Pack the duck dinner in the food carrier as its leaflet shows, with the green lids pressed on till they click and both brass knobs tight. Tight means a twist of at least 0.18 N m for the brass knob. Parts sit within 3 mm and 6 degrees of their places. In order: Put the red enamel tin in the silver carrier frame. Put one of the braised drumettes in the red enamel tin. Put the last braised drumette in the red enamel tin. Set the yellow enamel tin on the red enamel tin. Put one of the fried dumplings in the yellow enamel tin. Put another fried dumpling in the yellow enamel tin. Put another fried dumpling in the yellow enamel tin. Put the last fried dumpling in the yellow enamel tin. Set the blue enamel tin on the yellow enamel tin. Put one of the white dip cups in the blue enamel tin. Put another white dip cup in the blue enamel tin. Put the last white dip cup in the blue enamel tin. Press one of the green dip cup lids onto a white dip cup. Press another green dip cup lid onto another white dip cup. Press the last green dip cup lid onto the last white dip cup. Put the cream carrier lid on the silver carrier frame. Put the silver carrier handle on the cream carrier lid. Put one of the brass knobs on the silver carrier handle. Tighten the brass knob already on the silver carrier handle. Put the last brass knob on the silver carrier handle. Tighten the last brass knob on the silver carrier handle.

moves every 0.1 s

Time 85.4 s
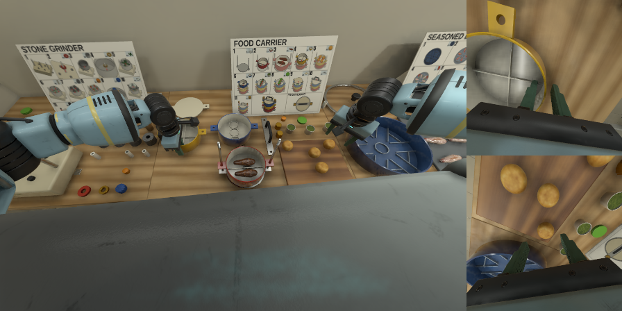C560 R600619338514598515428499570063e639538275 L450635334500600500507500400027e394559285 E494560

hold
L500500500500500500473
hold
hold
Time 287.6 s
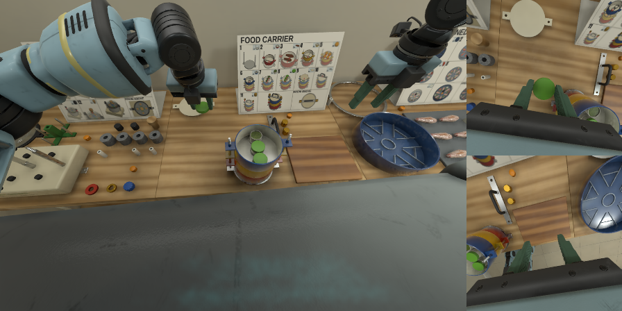C560 R592576334500600500600500507052e638528273 L479585342501596529600500498041e410540295 E494560

L541494487500497500500e533491511
L541496486500497500500
L539499485500497500500
L540498485500497499500
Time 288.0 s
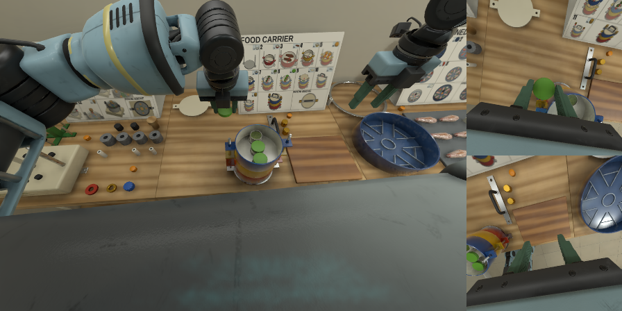C560 R592576334500600500600500507052e638528273 L499583336499596529600500503041e425537300 E494560

L540499484500497499500
L539501485500497500500
L537508487
L533517489500499500500e531505500
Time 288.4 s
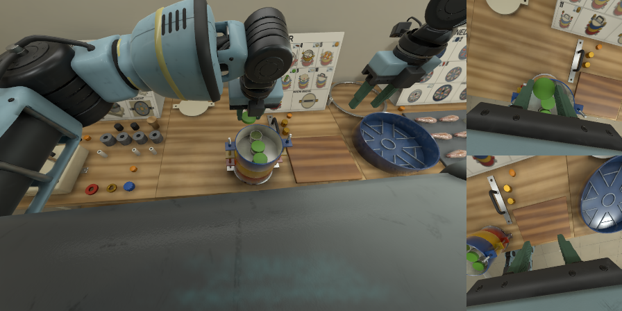C560 R592576334500600501600500507052e638528273 L515584330498596529600500507041e441538302 E494560

L522526493e521510500
L512530497e510514500
L504527499
L500519500
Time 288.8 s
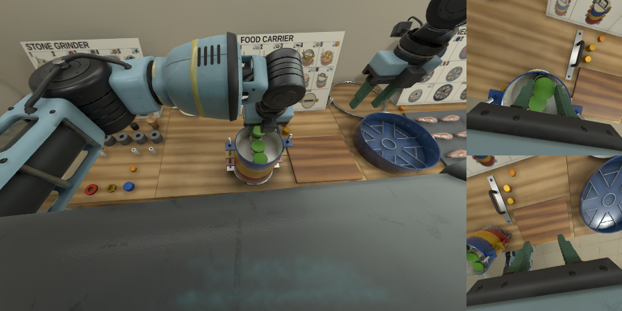C560 R592576334500600500600500507052e638528273 L522595327498596529600500508041e447542301 E494560

L499510500
hold
hold
L499500500
L498501501
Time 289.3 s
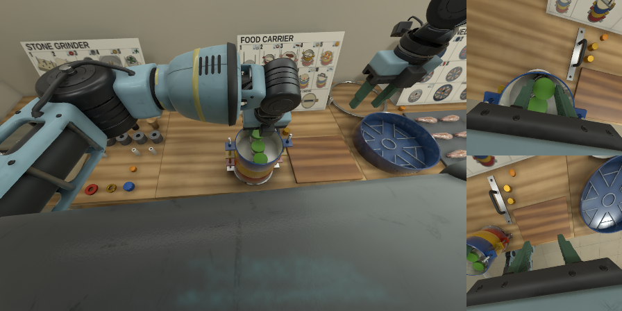C560 R592576334500600501600500507052e638528273 L522598327498596529600500507041e446544301 E494560

L497502503
L498502503
L499502502
L499502501
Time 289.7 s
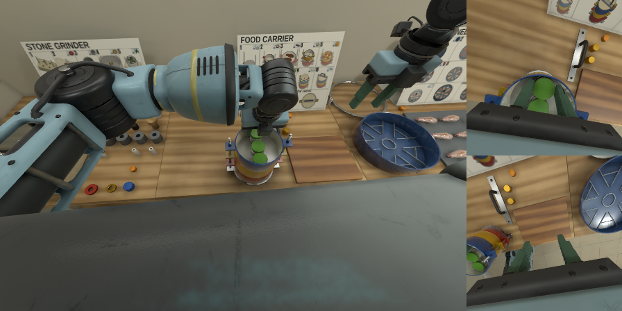C560 R592576334500600500600500507052e638528273 L521598328498596529600500507041e446545301 E494560

L499502501
hold
hold
hold
L501500500
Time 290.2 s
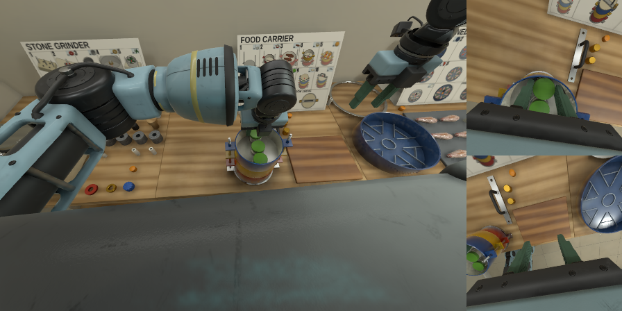C560 R592576334500600500600500507052e638528273 L521599329498596529600500507041e445545301 E494560

hold
L501500500
hold
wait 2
L500501500
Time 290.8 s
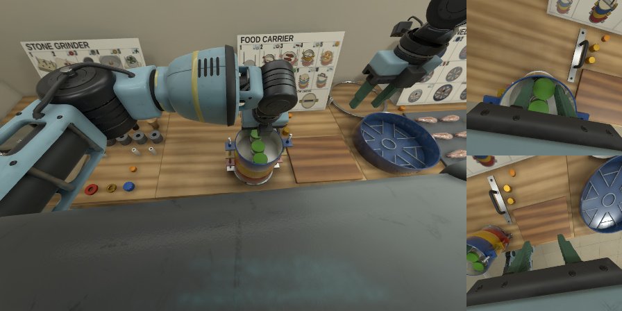C560 R592576334500600501600500507052e638528273 L521599329498596529600500507041e446545301 E494560

L500501499
L500501499
L499502499
L499502500
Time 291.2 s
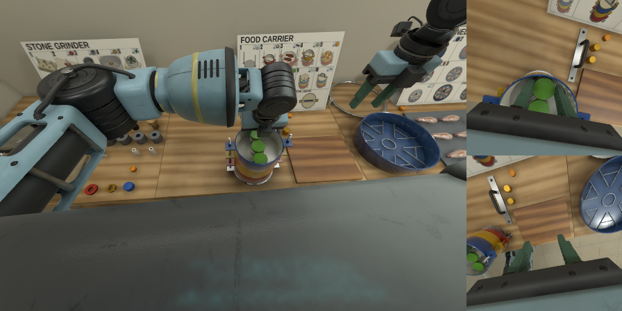C560 R592576334500600501600500507052e638528273 L521600328498596529600500507041e446545301 E494560

L500502500
hold
L501502500
L500502500
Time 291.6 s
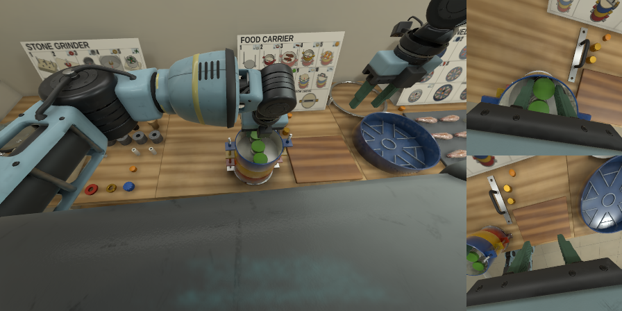C560 R592576334500600501600500507052e638528273 L521600328498596529600500507041e446546301 E494560

L500502500
hold
L500502500
hold
L500503500
hold
L500504500
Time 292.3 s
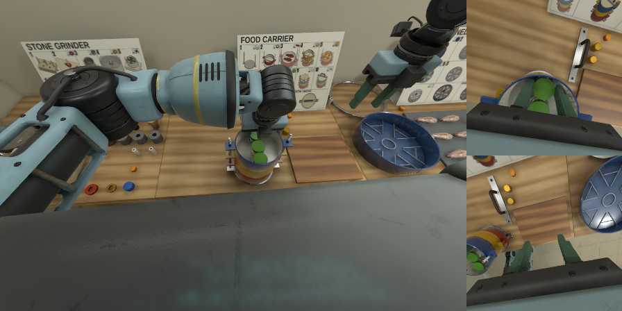C560 R592576334500600501600500507052e638528273 L521601328498596530600500507041e446546301 E494560

hold
L500500500
hold
hold
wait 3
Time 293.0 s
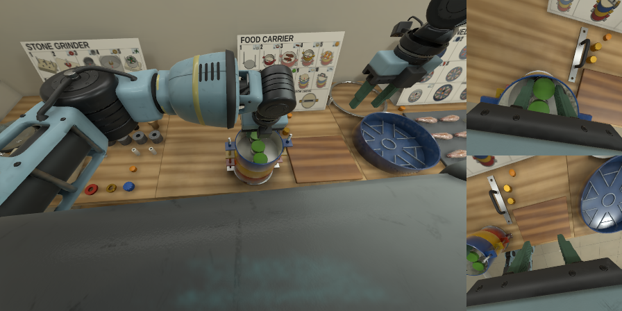C560 R592576334500600501600500507052e638528273 L521601328498596529600500507041e446546301 E494560

L500500500500500500514
L500500500500500500506
hold
hold
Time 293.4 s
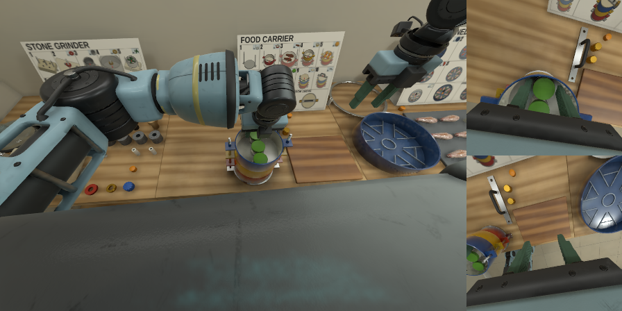C560 R592576334500600501600500507052e638528273 L521601328498596529600500507047e446546301 E494560

hold
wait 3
L500493499
L500485498
L500475496
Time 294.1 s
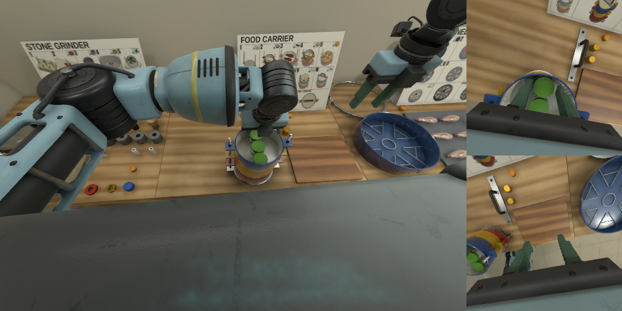C560 R592576334500600500600500507052e638528273 L521598328498596529600500507047e446545301 E494560

L498469496
L493468499497506500500
R499500501 L487473504494512501503
R495501504500497500500 L483481508493514501500
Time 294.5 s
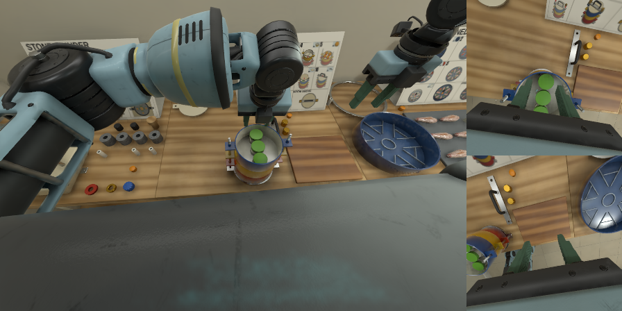C560 R592576334500600501600500507052e638528273 L518585328500597525600500499050e442539302 E494560

R491503508500493500503 L481488510494515501495
R485504513500489500500 L480495511496515501500
R480505516500485500496 L479500513497516501500e481498499
R476506519500482500500 L479503514497516501500
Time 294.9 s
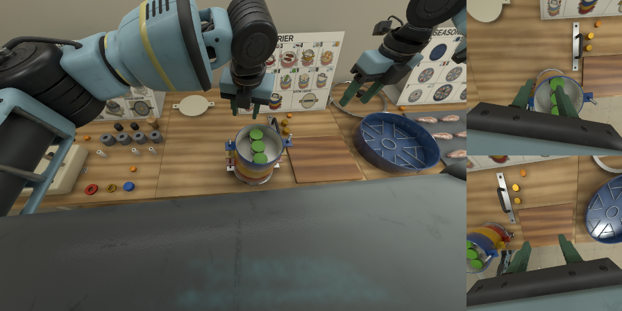C560 R586577339500600500598500522051e634527279 L510582332504598518597501476045e434538301 E494560

R475507520500482500500 L478504514498516502500
R474507520500482500500 L478504514498516502500
R473506519500481500497 L478503514498516501500
R472506520501481500507e476497523 L479501513497516501503
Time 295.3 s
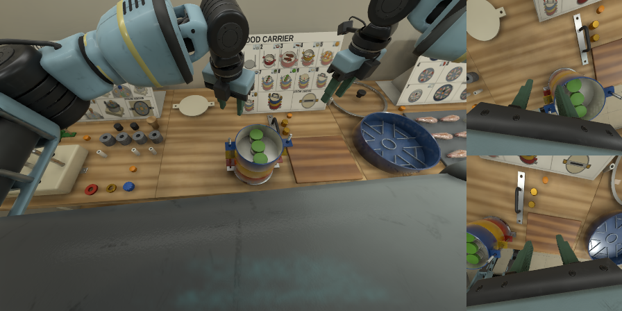C560 R576580347500600500589500545047e625526289 L501583337505599514590502456045e427539300 E494560

R472507522501481500500e474497523 L477500513497516502500
R473507521501481500500 L477500513498516502496
R472511518500481500500 L477503513498515501500
R468510516500481500500 L477501515498516501500
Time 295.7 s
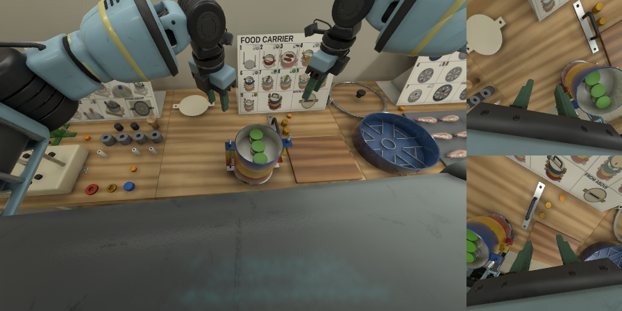C560 R562584357500600500570500571047e614526299 L490584344506599509575501434043e422539299 E494560

R465514512500482500503 L477503515498516502500
R463516509501482500500 L479507514498516502500
R463517509501481500494e471506516 L481511513498516502500
R463516508500481500500e469505515 L482518513499516502500
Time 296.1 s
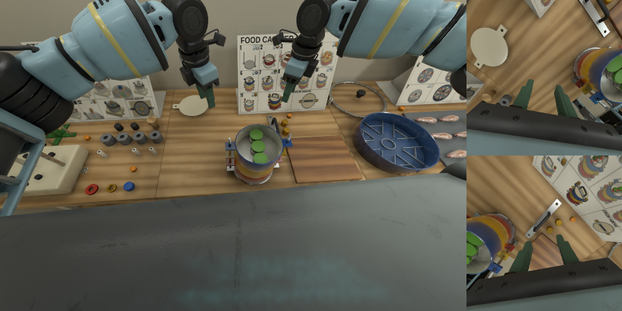C560 R547590361500600500548500588044e601529307 L481587350505600504556500417043e420541299 E494560

R463515508500481500500 L482522514499516502500
R463514508500481500500 L482523516500516502500
R464515508500482500500 L484523517500516502500
R464516507501482501500 L484523517500516502500
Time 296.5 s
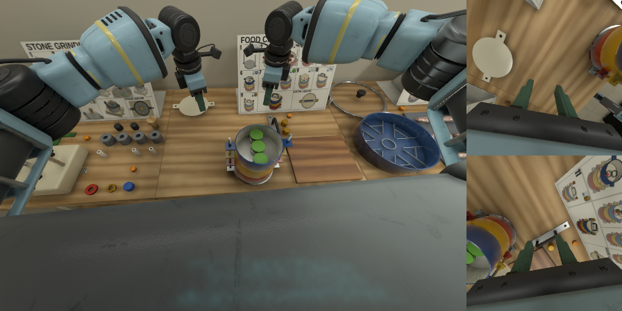C560 R533596364500600500524500597044e587533312 L474595356503600502538501407043e420545299 E494560

R464516507501481501503 L483523516499516502500
R464518507500481500500e462511506 L484525514499516502500
R465523507500483500495e461512504 L487526512500515502500
R473532504501490500500 L490530508
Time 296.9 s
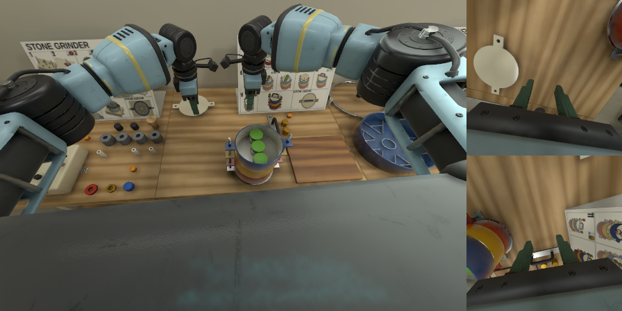C560 R515605367500600500494500600045e571539315 L467607363500600500512500401043e423549299 E494560

R482538502 L494533505501503501500e504512499
R490534500 L499529502
R494523499 L501520500500500500500
R497511499 L501510499
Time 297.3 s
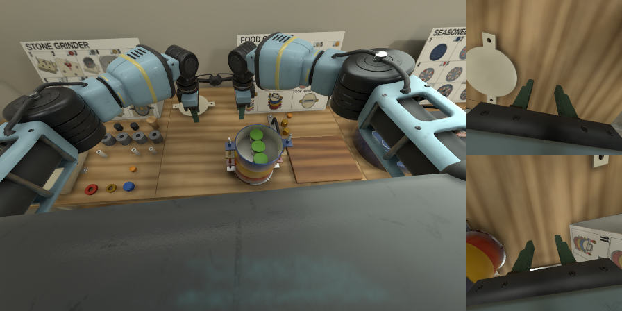C560 R510619367500600500491500600042e563547314 L465619364500600500509500400043e425554299 E494560

hold
R500500500
hold
hold
B506505500
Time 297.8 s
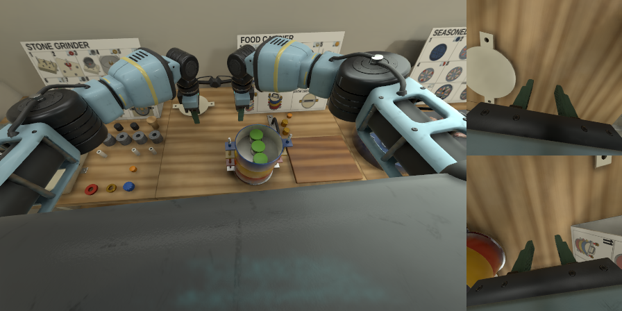C560 R509620367500600501491499600042e563547315 L466620364500600500510500400043e425555299 E494560

B516513500
B525521500
B528523500
B524520501
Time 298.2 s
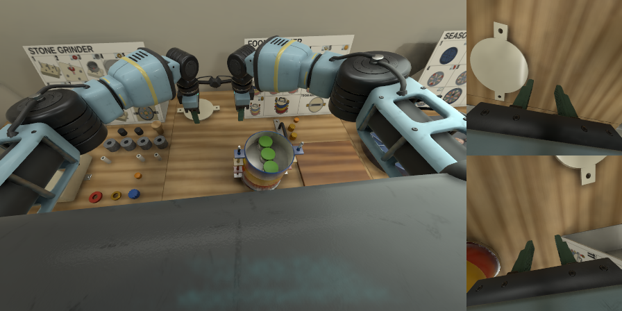C560 R509620367500600501491499600042e564547314 L466620364500600500510500400043e426554298 E494560

L501499499 B514512501
hold
B500499499
R502499499 B500500499
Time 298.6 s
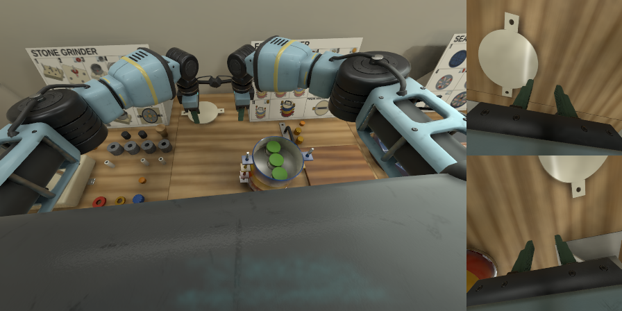C560 R509619367500600501491499600042e563547315 L465620364500600500510500400043e425555299 E494560

B502501500
B503502501
B504503500
B504504500
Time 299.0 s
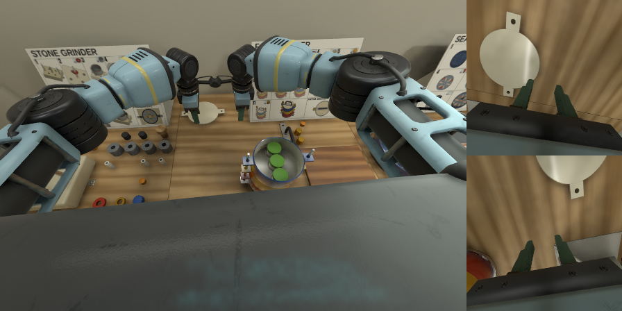C560 R509620367500600501491499600042e563547314 L465620364500600500510500400043e425555299 E494560

B505505500
B505505500
B506505500
B507505500
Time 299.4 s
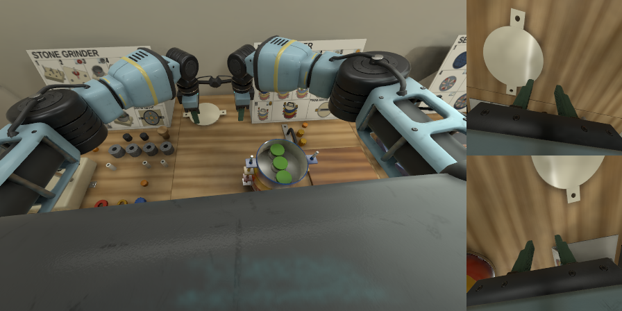C560 R509620367500600501491499600042e563547314 L465620364500600500510500400043e426555299 E494560

B507505500
B507506500
B507507500
B508507500
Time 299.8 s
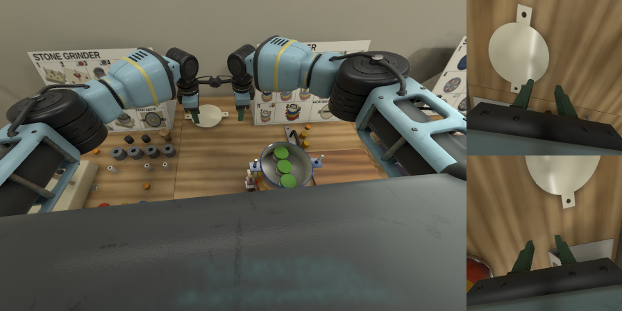C560 R509620367500600501491499600042e563547315 L465620364500600500510500400043e425555299 E494560

B508506500
B508506500
B509507500
B509507500
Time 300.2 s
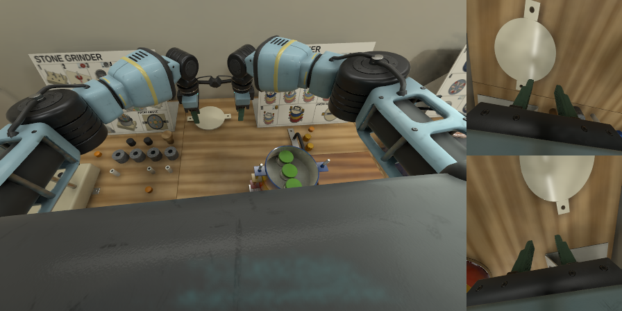C560 R509620367500600501491499600042e563547315 L465620364500600500510500400043e425555299 E494560

B508507500
B508507500
B508507500
B508506501
